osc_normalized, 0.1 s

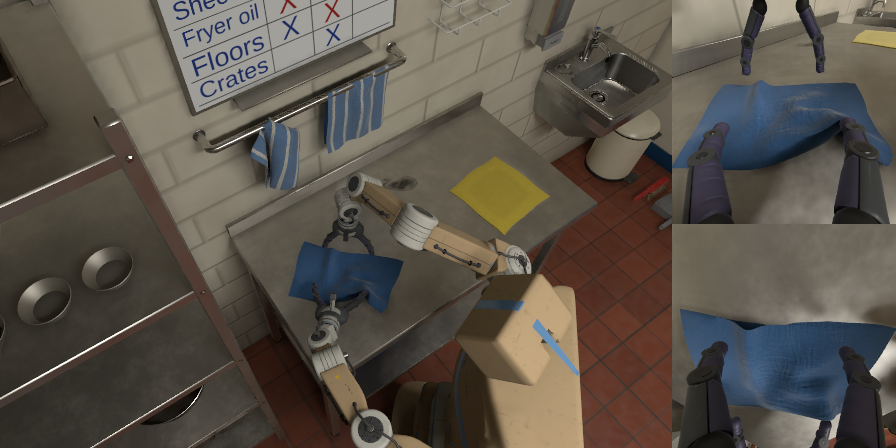R 474 -376 938, 1 0 -100, -100 0 -1, 126, tips 0 -75 146, 0 74 147. L 474 -231 934, 1 -91 -42, -100 -1 0, 126, tips 0 75 147, 0 -74 147. Camera 298 440 2299, 14 -55 -83, -98 -20 -3

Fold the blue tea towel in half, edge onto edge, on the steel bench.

[0.000, 0.000, 0.000, 0.000, 0.000, 0.000, -1.00, 0.000, 0.000, 0.000, 0.000, 0.000, 0.000, -0.006, 0.023, -0.001, 0.000, 0.000, 0.000, -1.00, 0.000, 0.000, 0.000, 0.000, 0.000, 0.000]
